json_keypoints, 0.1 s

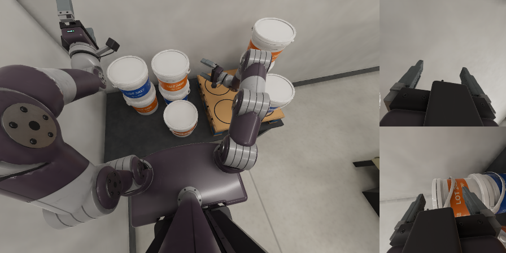R 612 -216 330, 74 67 -1, 3 -5 -100, 94. L 527 236 675, 96 10 25, -24 -10 97, 94. Base. Camera 0 -12 897, 39 -8 -92, -19 -98 0
{"right": {"points": [523.5, -296.7, 330.5, 610.5, -213.3, 386.4, 614.3, -219.0, 272.6]}, "left": {"points": [411.6, 224.8, 645.1, 513.5, 231.0, 730.1, 540.9, 241.9, 619.9]}, "base": [0.0, 0.0, 0.000]}

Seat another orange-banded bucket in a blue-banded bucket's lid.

{"right": {"points": [530.7, -275.3, 313.8, 624.7, -205.1, 376.3, 623.1, -194.5, 262.8]}, "left": {"points": [411.7, 224.8, 645.0, 513.5, 231.1, 730.1, 541.0, 241.9, 620.0]}}
